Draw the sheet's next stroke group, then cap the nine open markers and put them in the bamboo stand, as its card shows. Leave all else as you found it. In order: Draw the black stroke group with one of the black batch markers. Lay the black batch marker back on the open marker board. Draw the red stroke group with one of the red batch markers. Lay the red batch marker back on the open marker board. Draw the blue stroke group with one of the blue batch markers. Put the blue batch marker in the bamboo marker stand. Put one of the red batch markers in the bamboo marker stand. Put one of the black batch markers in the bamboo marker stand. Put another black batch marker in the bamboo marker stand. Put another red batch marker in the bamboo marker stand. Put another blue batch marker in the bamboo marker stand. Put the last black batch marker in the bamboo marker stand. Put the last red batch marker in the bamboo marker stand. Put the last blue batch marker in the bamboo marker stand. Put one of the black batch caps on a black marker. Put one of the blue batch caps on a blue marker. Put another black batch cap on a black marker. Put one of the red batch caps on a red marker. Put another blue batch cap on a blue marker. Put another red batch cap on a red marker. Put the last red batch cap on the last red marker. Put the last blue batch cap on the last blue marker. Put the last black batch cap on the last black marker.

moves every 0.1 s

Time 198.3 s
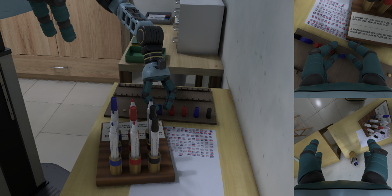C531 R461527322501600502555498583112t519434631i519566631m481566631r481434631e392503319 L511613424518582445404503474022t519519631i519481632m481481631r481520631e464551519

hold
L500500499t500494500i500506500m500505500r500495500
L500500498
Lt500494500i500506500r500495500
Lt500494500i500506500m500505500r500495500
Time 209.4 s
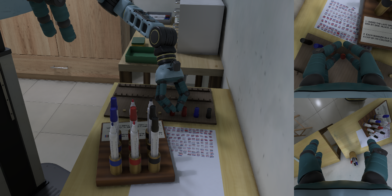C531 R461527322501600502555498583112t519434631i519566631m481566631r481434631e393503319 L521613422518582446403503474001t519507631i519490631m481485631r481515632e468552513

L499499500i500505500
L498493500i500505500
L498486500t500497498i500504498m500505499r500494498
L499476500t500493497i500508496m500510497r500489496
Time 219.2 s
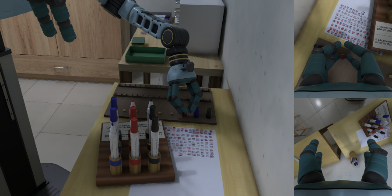C531 R461527322501600502555498583112t519434631i519566631m481566631r481434631e392503319 L531613421518582446404504474004t519510631i519489631m481485631r481514632e471553507

Lt500495500i500505500
L499496500t500496500i500505500
L499490500t500499499i500502499m500503499r500496499
L498480501t500495497i500508496m500509497r500490496
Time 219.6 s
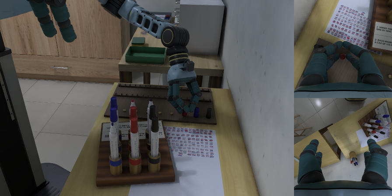C531 R461527322501600502555498583112t519434631i519566631m481566631r481434631e392503319 L531612421518582446404504474000t519506631i519492632m481484631r481514631e471553508

L498470501t500493496i500511494m500513495r500486495
L493458497499497500500t500493497m500512496
L486447491499492500500i500510496e506485510
L476441482500486500500
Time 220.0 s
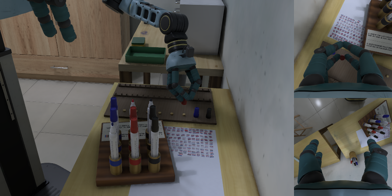C531 R461527322501600502555498583112t519434631i519566631m481566631r481434631e392503319 L529600420520582446405504471000t519505630i519494630m481486631r481512631e472549511

L466440472500481501500
L458443464500476501500
L453446459500474500500
L450452455500472500500
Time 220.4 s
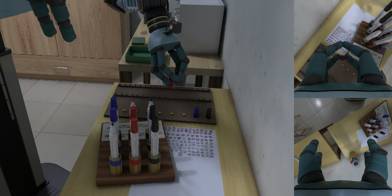C531 R461527322501600502555498583112t519434631i519566631m481566631r481434631e392503319 L517581410532582453415504448000t519505630i519494631m481486631r481511631e474550507

L446460452499470500500
L444472451499471500500
L446483452499473499500e494517419
L455495459500478499500e491511432
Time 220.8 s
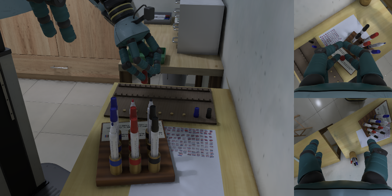C531 R461527322501600502555498583112t519434631i519566631m481566631r481434631e392503319 L499570394545582466436503423000t519505630i519494631m481487631r481511631e474558483

L467506470500484499500
L480511482500491500500
L490508492500496500500
L496504498
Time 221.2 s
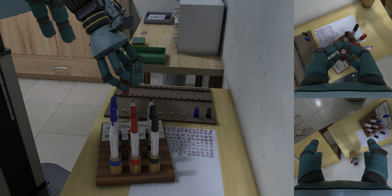C531 R461527322501600502555498583112t519434631i519566631m481566631r481434631e392503319 L491573386551582473448504414000t519505630i519494631m481487631r481511631e471560470

hold
hold
hold
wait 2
L500500502
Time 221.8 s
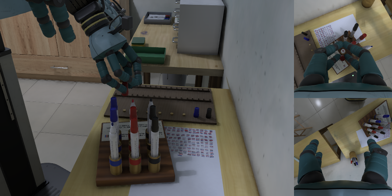C531 R461527322501600502555498583112t519434631i519566631m481566631r481434631e392503319 L491573385550582473448504414000t519505630i519494631m481487631r481511631e471560470

hold
hold
hold
Lt500492497i500512494m500513495r500488495
L501499500t500489495i500517491m500518492r500482492
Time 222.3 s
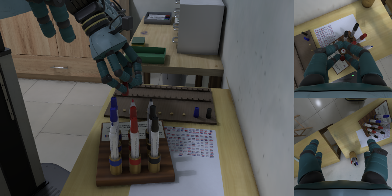C531 R461527322501600502555498583112t519434631i519566631m481566631r481434631e392503319 L491573386550582473448504414000t519505631i519494631m481487631r481511631e471560471

L503499499t500488494i500518490m500519491r500481491
L505499497
L506499497i500518490
L506500496
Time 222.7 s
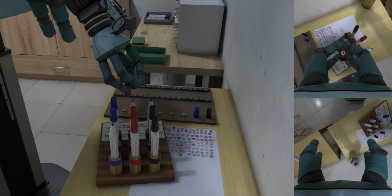C531 R461527322501600502555498583112t519434631i519566631m481566631r481434631e392503319 L493573384550582473448504414000t519504630i519494631m481487630r481510630e471560470

L506500496
L505501496
L505502497
L504504498
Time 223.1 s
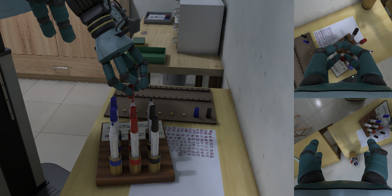C531 R461527322501600502555498583112t519434631i519566631m481566631r481434631e392503319 L494574383550582473448504415000t519504630i519494631m481487630r481510630e471560469

L503505499
L501506499
L500506500
L499506500
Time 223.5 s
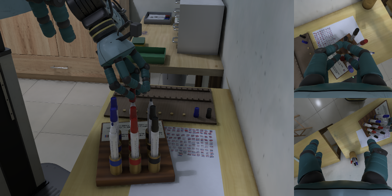C531 R461527322501600502555498583112t519434631i519566631m481566631r481434631e392503319 L495576382550582473448504414000t519504630i519494631m481487630r481510630e471560469

L499507501
L499507501
L500507501
L500507500
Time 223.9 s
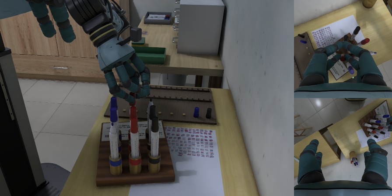C531 R461527322501600502555498583112t519434631i519566631m481566631r481434631e392503319 L495578382551582473448504414000t519504630i519494631m481487630r481510630e470561469

L500507500
L499507501
L499506502
L498506502
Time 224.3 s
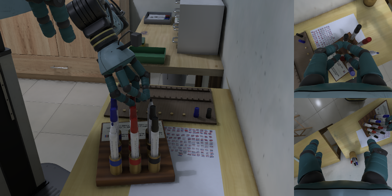C531 R461527322501600502555498583112t519434631i519566631m481566631r481434631e392503319 L495581382550582473448504414000t519504630i519494631m481488630r481510630e470561470

L499505502
L500505502
Lm500518492
hold
hold
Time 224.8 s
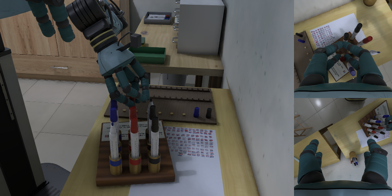C531 R461527322501600502555498583112t519434631i519566631m481566631r481434631e392503319 L495581382550582473448504414000t519504630i519494631m481488630r481510630e469562471

L500500500t500489494m500517492r500483491e503498499
L500497501t500496497i500510494m500511495r500489495
Lt500507500i500496499m500501499r500501499
L500496501t500514501i500488501m500494501r500508501
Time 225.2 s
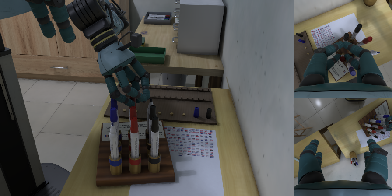C531 R461527322501600502555498583112t519434631i519566631m481566631r481434631e393503319 L495581382550582473448504414000t519507630i519494630m481487630r481511630e470561471

L500489501i500487501m500493501r500509501
L502480503500501500500m500493501r500508501
L513478513500505500500m500497500r500504500
L526481525500510500500r500501500
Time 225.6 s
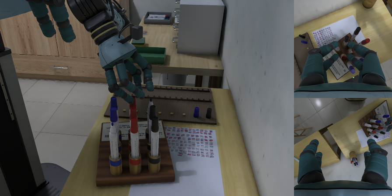C531 R461527322501600502555498583112t519434631i519566631m481566631r481434631e392503319 L496576383550582472447504415021t519519631i519482631m481480631r481520631e472560471

L541490537500516500500e517486550
L551499545500520500500e516482562
L556509549500523500500e511479567
L556517550499524500500e505478564
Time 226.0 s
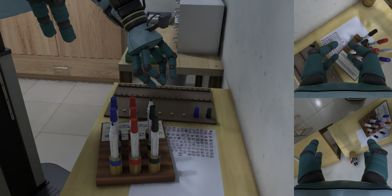C531 R461527322501600502555498583112t519434631i519566631m481566631r481434631e392503319 L512575396543582463430504429022t519519631i519481631m481481631r481519631e476555489

L553526548499525500500
L550534545499525500500
L546542540499525500500
L542547536499524499500
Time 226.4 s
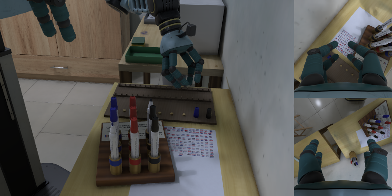C531 R461527322501600502555498583112t519434631i519566631m481566631r481434631e392503319 L529586411529582451412503452022t519519631i519481631m481481631r481519631e476548505

L535548530499521499500
L526545524500516499500
L516538515500510499500
L507530508501506499500
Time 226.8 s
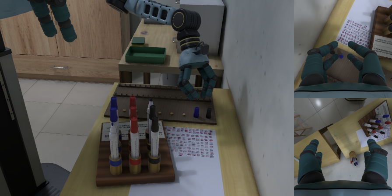C531 R461527322501600502555498583112t519434631i519566631m481566631r481434631e392503319 L539601419519582446404503471022t519519631i519481631m481481631r481519631e476549505

L501519503
L499509501
L499502500500500500500
hold
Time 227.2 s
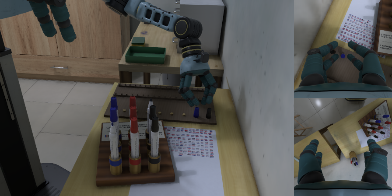C531 R461527322501600502555498583112t519434631i519566631m481566631r481434631e392503319 L540606420518582446404504474022t519519631i519481631m481481631r481519631e476550503

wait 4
L498499500
hold
hold
L499499500
hold
hold
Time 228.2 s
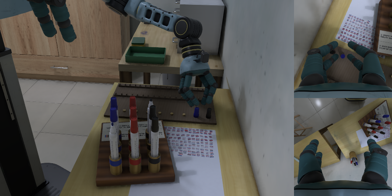C531 R461527322501600502555498583112t519434631i519566631m481566631r481434631e392503319 L540606420518582446404503474022t519519631i519481631m481481631r481519631e476550503

L499507501
L499515501
L500520501
L500519500
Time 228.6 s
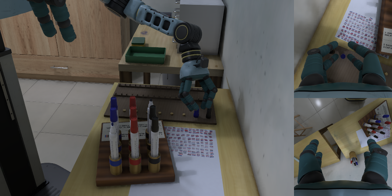C531 R461527322501600502555498583112t519434631i519566631m481566631r481434631e392503319 L540611420517582445403503474022t519519631i519481631m481481631r481519631e475552502

L500512500
L499506500
hold
hold
hold
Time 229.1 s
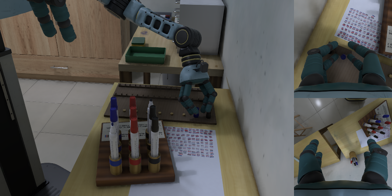C531 R461527322501600502555498583112t519434631i519566631m481566631r481434631e392503319 L540613420518582446404503474022t519519631i519481631m481481631r481519631e475553501

Lt500495500i500505500m500504500r500495500
L498500501
Lt500495500m500504500r500495500
Lt500495500i500505500m500504500r500495500
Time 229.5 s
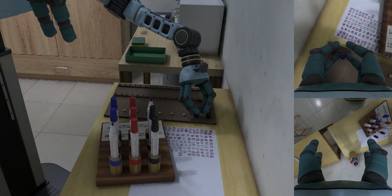C531 R461527322501600502555498583112t519434631i519566631m481566631r481434631e392503319 L540613420518582446404503474012t519514631i519485631m481484631r481515631e475553501

Lt500495500i500505500m500504500r500495500
Lt500495500i500505500m500499500r500499500
L499499500t500495500i500505500m500499500r500500499
L499498500t500495500i500505500r500500499
